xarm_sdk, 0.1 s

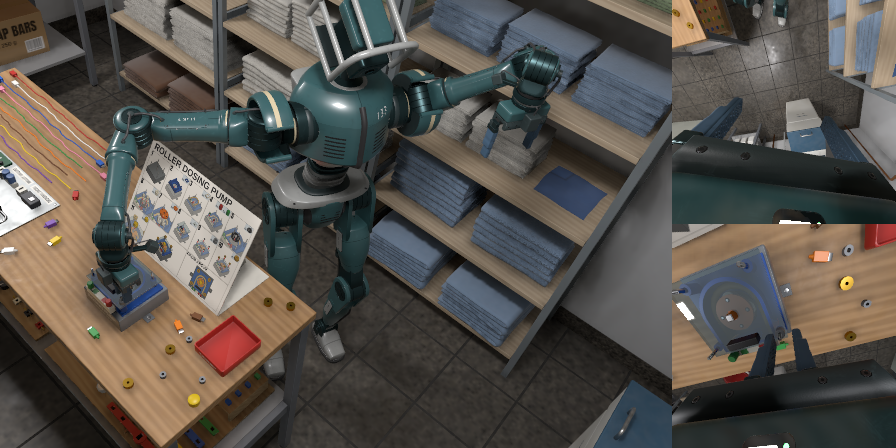R 231 -637 992, 0 0 -100, 94 35 0, 24. L 397 232 1390, 0 0 -100, 0 100 0, 110. Base. Camera 1167 -654 2206, -59 36 -72, 40 91 12
right.set_servo_cartesian([231.3, -636.6, 992.2, -179.9, 0.1, 110.6])
right.set_gripper_position(184)
left.set_servo_cartesian([397.1, 232.2, 1390.1, -180.0, -0.1, -179.9])
left.set_gripper_position(850)
base.move(0.0, 0.0, 0.0)

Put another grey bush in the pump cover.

right.set_servo_cartesian([258.1, -601.7, 997.2, -179.9, 0.1, 94.1])
left.set_servo_cartesian([397.3, 232.3, 1390.0, -179.9, -0.1, -179.9])
base.move(-0.1, 0.0, 0.0)
